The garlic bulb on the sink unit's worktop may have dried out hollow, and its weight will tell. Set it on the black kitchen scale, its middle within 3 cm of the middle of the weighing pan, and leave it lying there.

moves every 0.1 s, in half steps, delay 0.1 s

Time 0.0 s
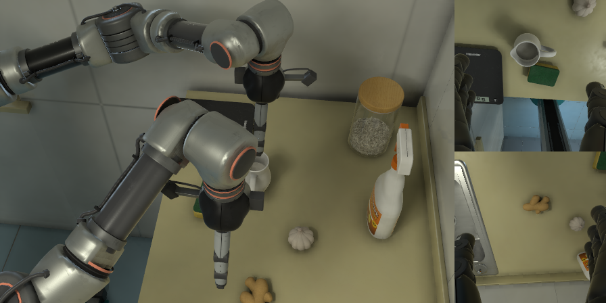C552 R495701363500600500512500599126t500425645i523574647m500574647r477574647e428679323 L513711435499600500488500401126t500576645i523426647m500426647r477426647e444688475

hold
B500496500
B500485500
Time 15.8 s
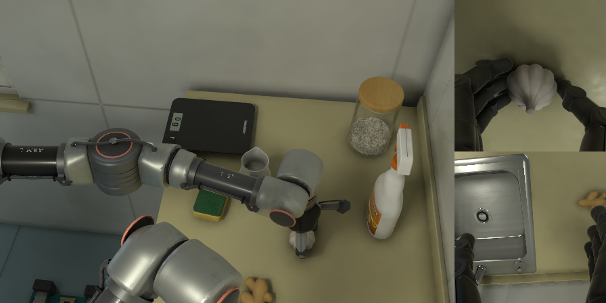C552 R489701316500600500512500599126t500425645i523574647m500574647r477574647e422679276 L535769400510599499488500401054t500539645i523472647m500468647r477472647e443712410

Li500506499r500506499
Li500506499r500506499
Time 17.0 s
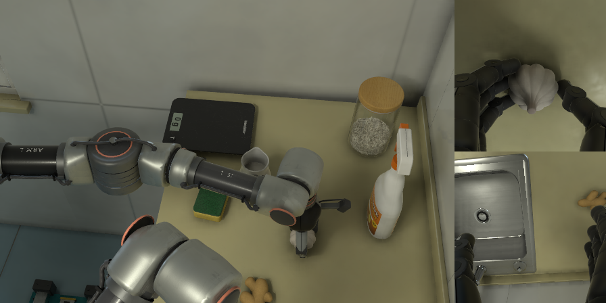C552 R489701316500600500512500599126t500425645i523574647m500574647r477574647e422679276 L535768400510599499488500401051t500539645i523481646m500470646r477478646e443712410

L498478501m500508499
L497472500
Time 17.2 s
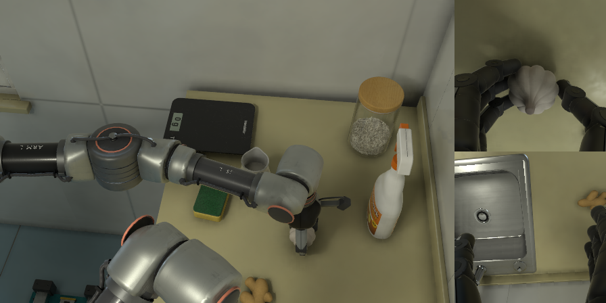C552 R489701316500600500512500599126t500425645i523574647m500574647r477574647e422679276 L535766401510599499488500401050t500538645i523482646m500470646r477480646e443711412

L497466500
L497460502
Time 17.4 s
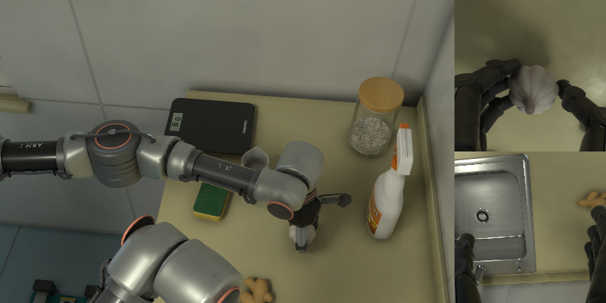C552 R489701316500600500512500599126t500425645i523574647m500574647r477574647e422679276 L534762400510599499488500401050t500538645i523482646m500470647r477480646e443710413

L497454502
L494450502
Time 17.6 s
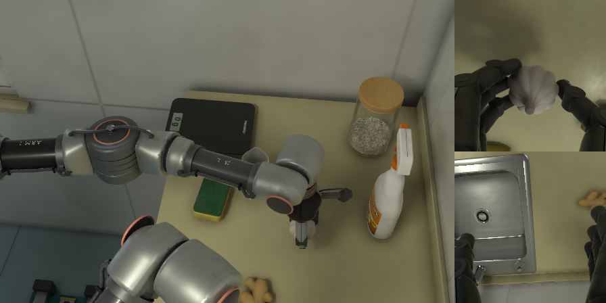C552 R489701316500600500512500599126t500425645i523574647m500574647r477574647e422679276 L534758401510599499488500401050t500538645i523482646m500470647r477480646e443708414

L491446504
L490442507
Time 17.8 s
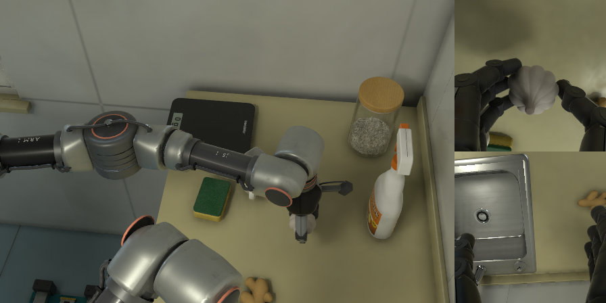C552 R489701316500600500512500599126t500425645i523574647m500574647r477574647e422679276 L533752401511599499488500401050t500538645i523482646m500470647r477480646e442705415

L487436512
L483434518e493464530
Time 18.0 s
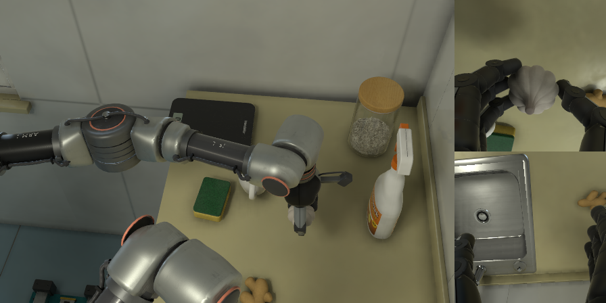C552 R489701316500600500512500599126t500425645i523574647m500574647r477574647e422679276 L532745402511599499488500401050t500538645i523482646m500470647r477480646e442702417

L479436526
L476436535
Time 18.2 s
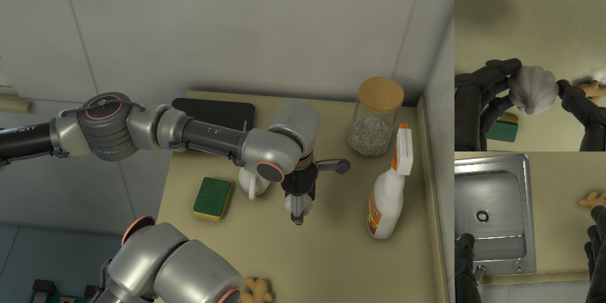C552 R489701316500600500512500599126t500425645i523574647m500574647r477574647e422679277 L530738404511599499488500401050t500538645i523482646m500470647r477480646e441698421

L471440544
L464446552
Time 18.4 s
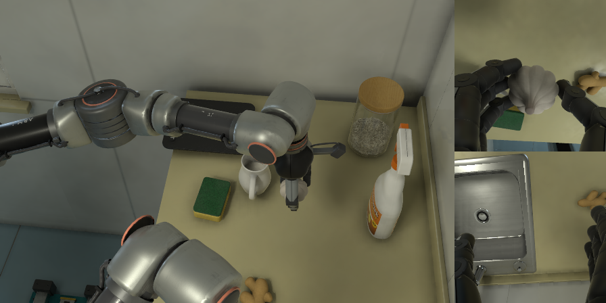C552 R489701316500600500512500599126t500425645i523574647m500574647r477574647e422679277 L527730408511599499488500401050t500538645i523482646m500470647r477480646e440695426

L461458562
L459468568
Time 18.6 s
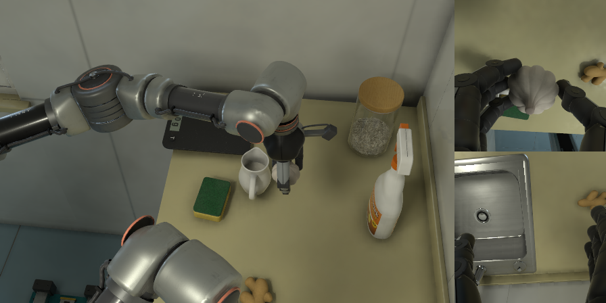C552 R489701316500600500512500599126t500425645i523574647m500574647r477574647e422679277 L523725415511599499488500401050t500538645i523482646m500470647r477480646e437693434

L458478574
L455486576e463498578
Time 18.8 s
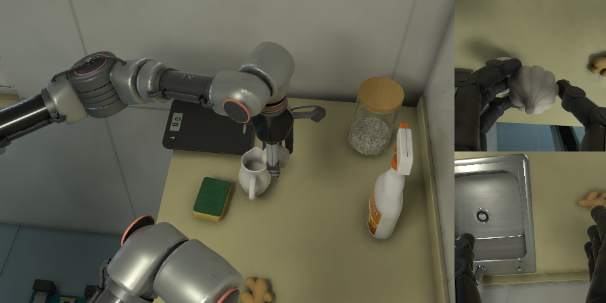C552 R489701316500600500512500599126t500425645i523574647m500574647r477574647e422679277 L518722423511599499488500401050t500538645i523482646m500470647r477480646e434693443

L454496579
L456502581
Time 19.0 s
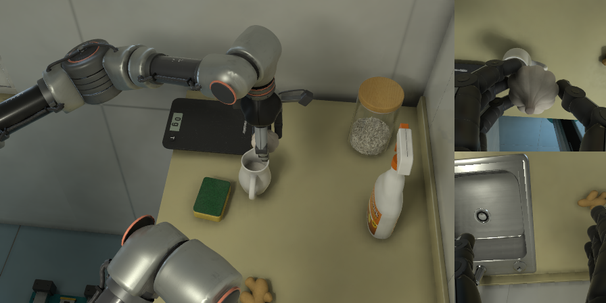C552 R489701316500600500512500599126t500425645i523574647m500574647r477574647e422679277 L513720431511599499488500401050t500538645i523482646m500470647r477480646e430693452

L456508581
L456516581
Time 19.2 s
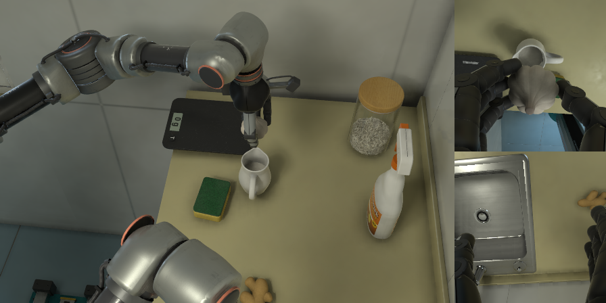C552 R489701316500600500512500599126t500425645i523574647m500574647r477574647e422679277 L508721440511599499488500401050t500538645i523482646m500470647r477480646e425694460

L458522577
L460526573
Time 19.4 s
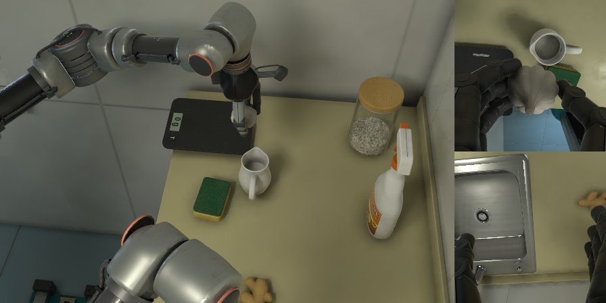C552 R489701316500600500512500599126t500425645i523574647m500574647r477574647e422679277 L503723449511599499488500401050t500538645i523482646m500470647r477480646e420697467

L462530569e453514550
L462536566
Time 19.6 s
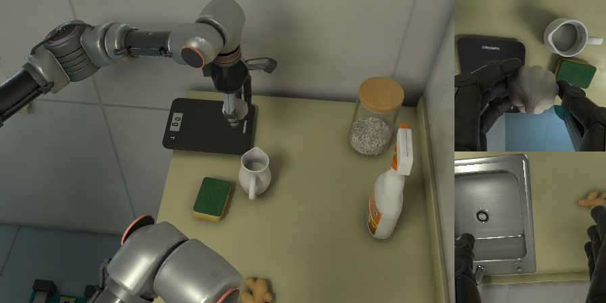C552 R489701316500600500512500599126t500425645i523574647m500574647r477574647e422679277 L498726457511599499488500401050t500538645i523482646m500470647r477480646e415699474

L464540562
L469544556
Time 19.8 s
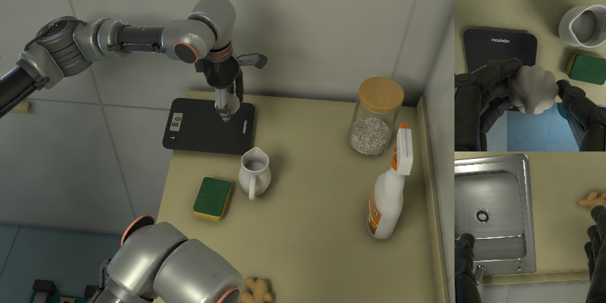C552 R489701316500600500512500599126t500425645i523574647m500574647r477574647e422679276 L494730465511599499488500401050t500538645i523482646m500470647r477480646e409701479

L473546550
L475548544
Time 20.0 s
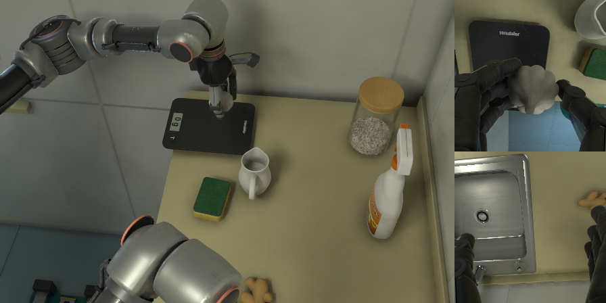C552 R489701316500600500512500599126t500425645i523574647m500574647r477574647e422679276 L491735471510599499488500401050t500538645i523482646m500470647r477480646e404703483

L478550537
L481550532
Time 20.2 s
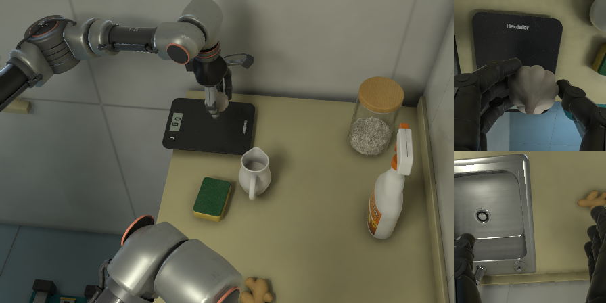C552 R489701316500600500512500599126t500425645i523574647m500574647r477574647e422679276 L488741475510599499488500401050t500538645i523482646m500470647r477480646e400705486

L485548526
L488546521
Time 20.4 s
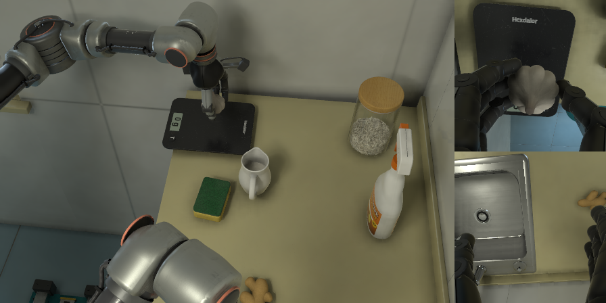C552 R489701316500600500512500599126t500425645i523574647m500574647r477574647e422679276 L486747479510599499488500401050t500538645i523482646m500470647r477480646e397707488

L491544514
L494538509
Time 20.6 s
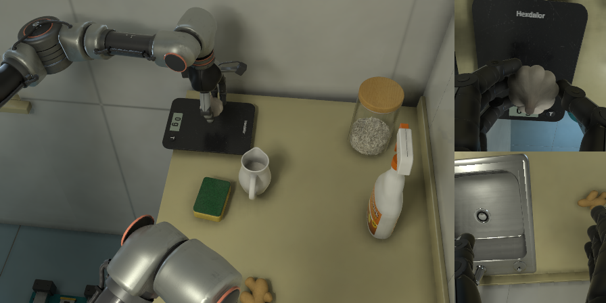C552 R489701316500600500512500599126t500425645i523574647m500574647r477574647e422679276 L485752481510599498488500401050t500538645i523482646m500470647r477480646e394709489

L496532505
L497528502
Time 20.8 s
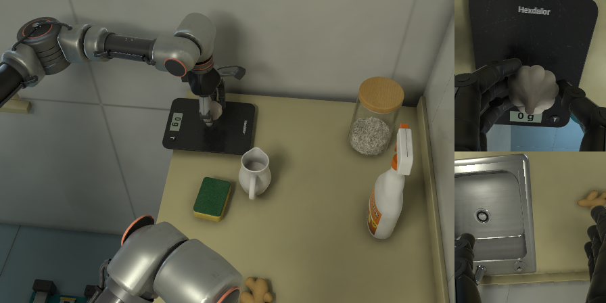C552 R489701316500600500512500599126t500425645i523574647m500574647r477574647e422679276 L484756482510599499488500401050t500538645i523482646m500470647r477480646e393710490

L498516501
hold
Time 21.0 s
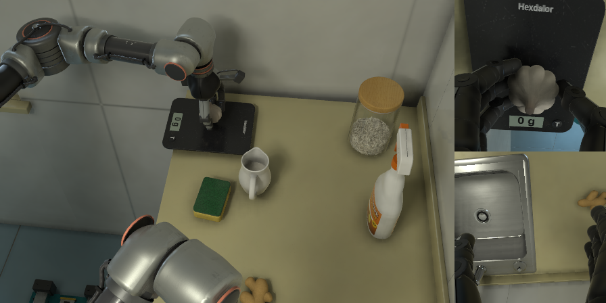C552 R489701316500600500512500599126t500425645i523574647m500574647r477574647e422679276 L484759482510599499488500401050t500538645i523482646m500470647r477480646e392711490

hold
L500500500
L500504500
L500510500
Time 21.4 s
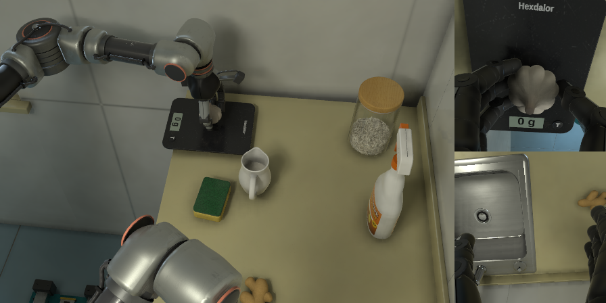C552 R489701316500600500512500599126t500425645i523574647m500574647r477574647e422679276 L484759482510599499488500401050t500538645i523482646m500470647r477480646e392711491

L500512500
L500510500
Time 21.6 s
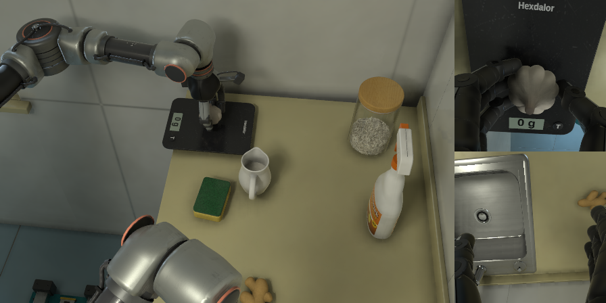C552 R489701316500600500512500599126t500425645i523574647m500574647r477574647e422679276 L484760482510599499488500401050t500538645i523482646m500470647r477480646e392711491

L500508500
L500508500
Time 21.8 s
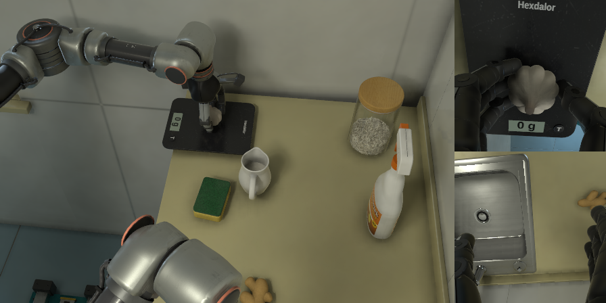C552 R489701316500600500512500599126t500425645i523574647m500574647r477574647e422679276 L484761482510599499488500401050t500538645i523482646m500470647r477480646e392711491

L500508500
L500506500
